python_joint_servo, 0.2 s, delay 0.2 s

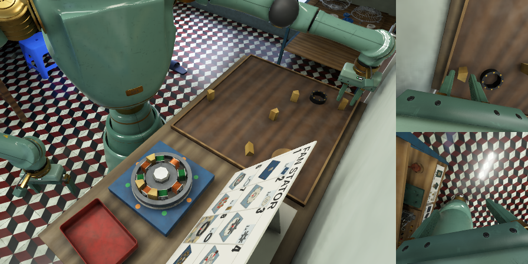R joints 70 71 -125 119 -155 54 -92, 250 -350 686, 0 0 -100, -49 -87 0, 108. L joints 77 52 -59 24 104 -102 -58, 507 639 873, -1 -1 -100, -86 -51 1, 34. Torso joints 305. Base. Camera 863 -155 1491, -57 33 -75, 48 88 1
right.servo_j([1.220, 1.233, -2.184, 2.073, -2.708, 0.949, -1.606])
right.gripper.move(0.108)
left.servo_j([1.350, 0.905, -1.033, 0.417, 1.811, -1.777, -1.020])
left.gripper.move(0.034)
torso.move(0.305)
base.move(0.000, 0.000, 0.000)

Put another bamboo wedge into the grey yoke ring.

left.servo_j([1.350, 0.902, -1.033, 0.414, 1.810, -1.775, -1.022])
left.gripper.move(0.026)
